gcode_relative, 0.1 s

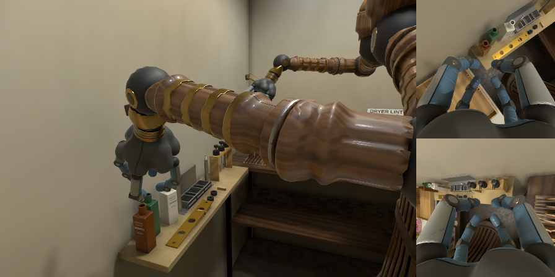R 589 -372 301, 46 42 -79, -58 -53 -62, 42, tips 0 -31 178, 31 0 179, 0 31 179, -31 0 179. L 606 440 272, 40 -40 -82, 10 -87 47, 43, tips 0 31 179, 31 0 179, 0 -31 178, -31 0 178. Base. Camera 201 961 552, 40 -88 -27, -91 -41 -4

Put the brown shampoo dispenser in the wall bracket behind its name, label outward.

T1 G91 G1 X0.0 Y0.0 Z0.0 A0.0 B0.0 C0.0 S42.7
T2 G91 G1 X4.7 Y-3.4 Z-4.9 A3.3 B-1.8 C-6.5 S43.3
